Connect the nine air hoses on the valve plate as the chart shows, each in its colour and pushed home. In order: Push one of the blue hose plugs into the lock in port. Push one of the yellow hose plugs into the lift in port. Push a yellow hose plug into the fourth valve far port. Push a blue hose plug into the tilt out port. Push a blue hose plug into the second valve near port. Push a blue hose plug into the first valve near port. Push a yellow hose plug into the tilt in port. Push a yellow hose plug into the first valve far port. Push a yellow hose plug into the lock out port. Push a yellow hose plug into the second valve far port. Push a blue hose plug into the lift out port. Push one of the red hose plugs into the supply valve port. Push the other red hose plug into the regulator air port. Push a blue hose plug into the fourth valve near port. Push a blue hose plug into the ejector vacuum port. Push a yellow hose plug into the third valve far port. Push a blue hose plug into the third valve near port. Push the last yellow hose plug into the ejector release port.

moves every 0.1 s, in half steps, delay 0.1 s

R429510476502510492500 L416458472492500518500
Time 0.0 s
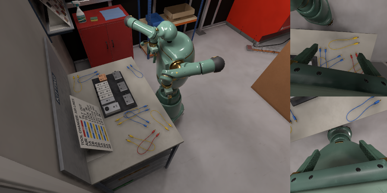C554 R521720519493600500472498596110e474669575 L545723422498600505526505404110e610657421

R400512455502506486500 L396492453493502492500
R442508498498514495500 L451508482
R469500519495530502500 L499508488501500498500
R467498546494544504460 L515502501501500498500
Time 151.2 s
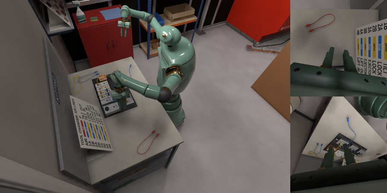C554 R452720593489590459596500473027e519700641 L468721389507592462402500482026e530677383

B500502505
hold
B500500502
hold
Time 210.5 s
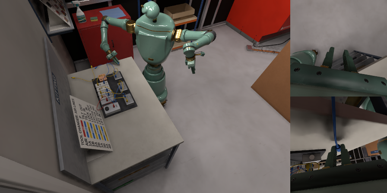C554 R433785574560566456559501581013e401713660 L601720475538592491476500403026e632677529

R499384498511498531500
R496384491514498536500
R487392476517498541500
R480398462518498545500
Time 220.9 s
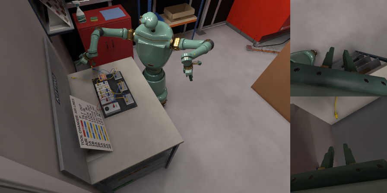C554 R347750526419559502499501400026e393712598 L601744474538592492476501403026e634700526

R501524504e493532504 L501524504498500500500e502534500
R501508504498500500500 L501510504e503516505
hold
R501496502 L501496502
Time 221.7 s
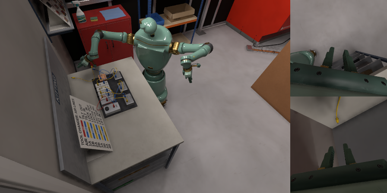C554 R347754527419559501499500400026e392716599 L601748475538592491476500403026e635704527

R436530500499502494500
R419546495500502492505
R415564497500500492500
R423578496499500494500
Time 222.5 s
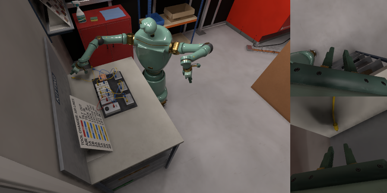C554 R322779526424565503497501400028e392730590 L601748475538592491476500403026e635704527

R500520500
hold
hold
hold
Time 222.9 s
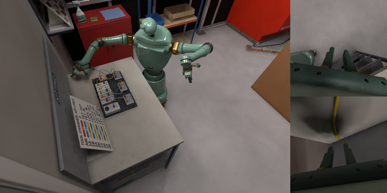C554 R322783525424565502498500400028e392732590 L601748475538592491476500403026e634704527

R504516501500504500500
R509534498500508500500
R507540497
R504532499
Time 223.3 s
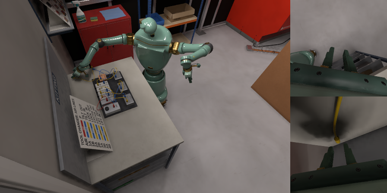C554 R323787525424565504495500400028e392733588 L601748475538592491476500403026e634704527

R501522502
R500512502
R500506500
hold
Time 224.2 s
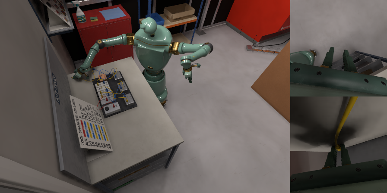C554 R323792525424565505494500400013e392736587 L601748475538592491476500403026e634704527

hold
hold
R500478500
R500454502500498498500
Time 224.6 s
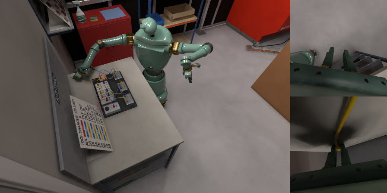C554 R323790525424565504495501400013e392735587 L601748475538592491476500403026e635704527

R500422502509490498500
R501402502519480498500
R504396499530468497500e503444513
R509400496538460496500
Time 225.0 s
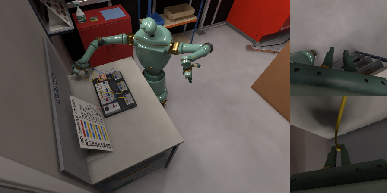C554 R323775525425566503505510401013e392729590 L601748475538592491476500403026e634704527

R516406491542454495500
R523414489544454496500
R528420484544452498500
R538428478544450498500
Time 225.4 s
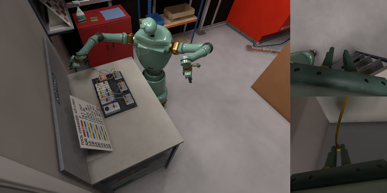C554 R328754522427568499540541418013e394716591 L601748475538592491476500403026e634704527

R548440472544450498500
R554450470545450500500
R559460467545448500500
R562468465543448500500
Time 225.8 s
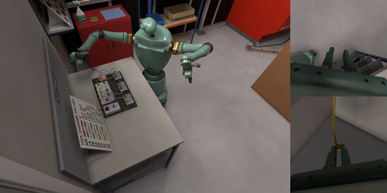C554 R337744517428569495562560449013e397710589 L601748475538592491476500403026e634704527

R564478464543448502500
R564486462543446502500
R566492462543446502500
R566494462542446504500e517484481
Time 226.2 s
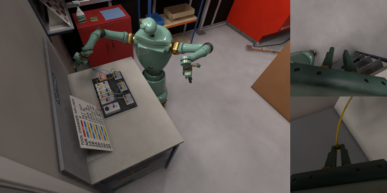C554 R350740509431571490572569496013e400704586 L601748475538592491476500403026e634704527

R566494462542446504500e516490477
R566494462542446504500
R566494462542446506500
R566494462539446507500
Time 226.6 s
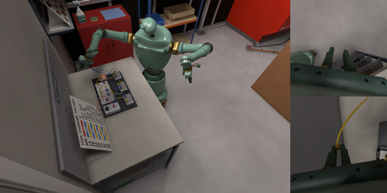C554 R366739500433573486559564550013e405700580 L601748475538592491476500403026e634704527

R569496461539446507500
R569500461539446507500e521496472
R569506461539446509500
R567516460539446509500
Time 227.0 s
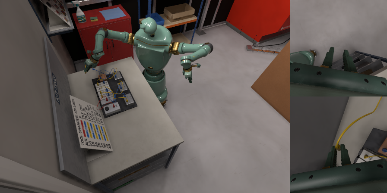C554 R380739491436574481529546584013e410698574 L601748475538592491476500403026e634704527

R566528462539446509500
R562540465537446511500
R554556470535448510500
R545570474533448510500
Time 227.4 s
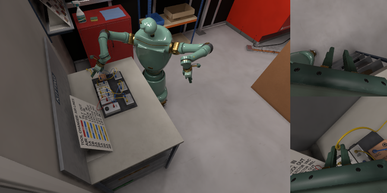C554 R393748483438575477491522597013e415699568 L601748475538592491476500403026e634704527

R534582479531452509500
R524584487526460510500
R514578493517474506500
R507566497507486504500
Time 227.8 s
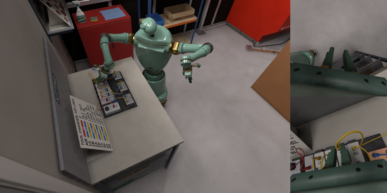C554 R398763480440576475464503593013e415704564 L601748475538592491476500403026e634704527

R502548500504494501500
R500530502
R500514500
hold
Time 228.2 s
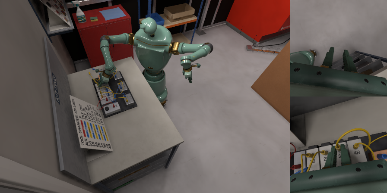C554 R399773480441576474460500592013e414709562 L601748475538592491476500403026e635704527

hold
hold
hold
R501506502498500501500
R501514502497500503500
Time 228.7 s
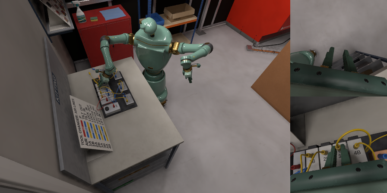C554 R399773480441576474460500592013e414709562 L601748475538592491476500403026e635704527

R500516502497500503500
R500512502
R500510502
R500512502
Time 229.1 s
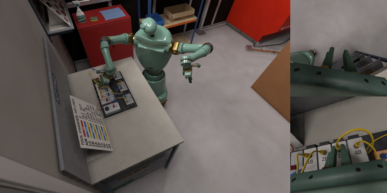C554 R399776480439575473460501592013e414710561 L601748475538592491476500403026e634704527

R500508500
hold
hold
R500510500
R500518500
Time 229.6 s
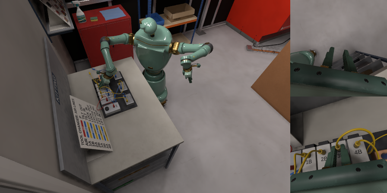C554 R399777480439575473460501592013e414711561 L601748475538592491476500403026e634704527

R500522500
R500524500
L498500500
hold
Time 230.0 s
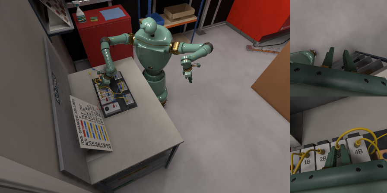C554 R399779480438574473460501592013e414712560 L601748475538592491476500403026e634704527

R500508500
R500504500
R500502500
hold
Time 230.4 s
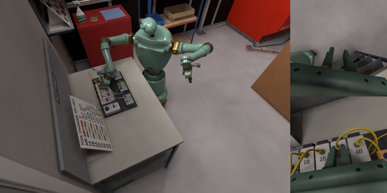C554 R399779480439574473460500592013e414712560 L601748475538592491476500403026e634704527

hold
R500500500
R500498500500500500515
R500496500500500500513
hold
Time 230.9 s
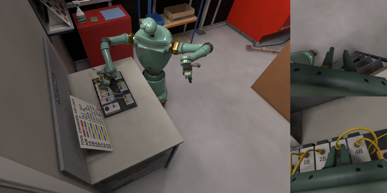C554 R399779480439575473460500592018e414712560 L601748475538592491476500403026e634704527

R500498502
hold
hold
hold
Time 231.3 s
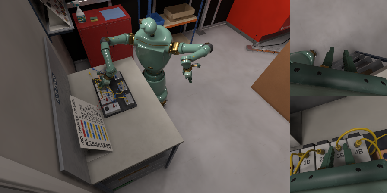C554 R399779480439575473460500592026e414712560 L601748475538592491476500403026e634704527

R513484507
R526464512
R537434517
R538416521498504500506
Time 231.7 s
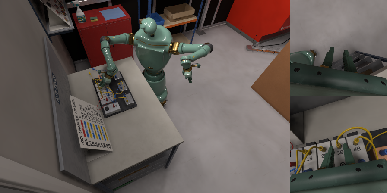C554 R402774482439575473460500592026e414709561 L601748475538592491476500403026e634704527

R524404520493514496500
R504406517486528491496
R492412519476540488500
R488422526472548487500
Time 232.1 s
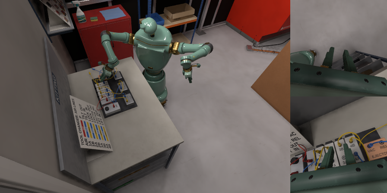C554 R405755485439575476473509596028e417699566 L601748475538592491476500403026e634704527

R484432535470552487500
R478442542470554487500
R474454549468554488500
R471464553467556490500
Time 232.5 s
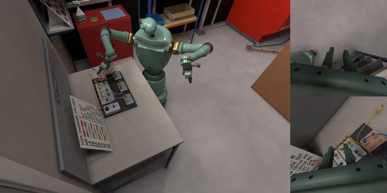C554 R401741494437576483516534592028e415693573 L601748475538592491476500403026e634704527

R470476557467556490500e475498537
R470484559467556492500
R468492558466556494500
R468496558466558494500
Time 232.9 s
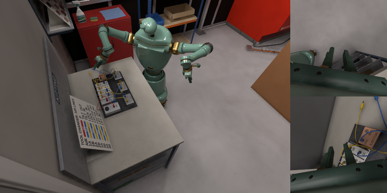C554 R395737504436576488548551571028e411692580 L601748475538592491476500403026e634704527

R470500557466558494500
R470502557466558496500
R468506556467558499500
R470506557467558499500
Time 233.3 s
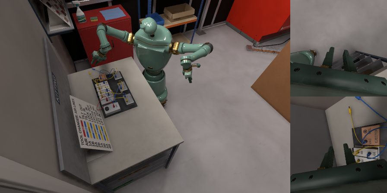C554 R389737516436577496572562531028e406694588 L601748475538592491476500403026e634704527

R470506557465558500500
R470504557465558502500
R470506557465558502500
R470508557467558502500
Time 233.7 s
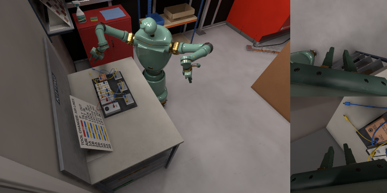C554 R382739528435576503575564483028e401697596 L601748475538592491476500403026e634704527

R470512557466558504500
R471516555466558506500
R471520553465558508500
R472526551467556509500
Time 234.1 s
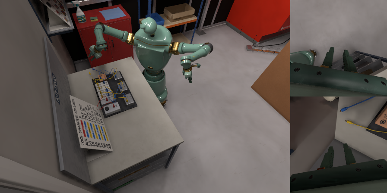C554 R375742541435576512552554434028e396703606 L601748475538592491476500403026e634704527

R474534549467556509500
R475540547467556511500
R478548542466556513500
R481554537468554513500
